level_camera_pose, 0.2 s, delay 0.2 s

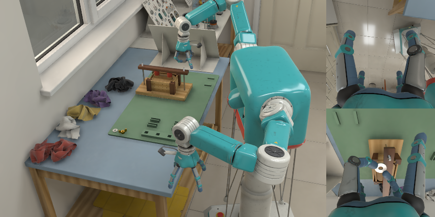R 54 1019 1918, 0 100 0, -91 0 -42, 19, tips 0 -17 111, 86 0 117, 0 15 111, -84 0 118. L 29 1007 1024, 0 100 0, -54 0 84, 126, tips 0 73 123, 73 0 123, 0 -73 123, -73 0 123. Base. Camera 1224, -3 57 82, 100 6 0
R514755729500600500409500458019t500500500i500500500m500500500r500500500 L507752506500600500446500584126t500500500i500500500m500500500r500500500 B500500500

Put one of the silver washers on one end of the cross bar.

R513757724500600500409500458004t500503498i501500499m500493496r496500497
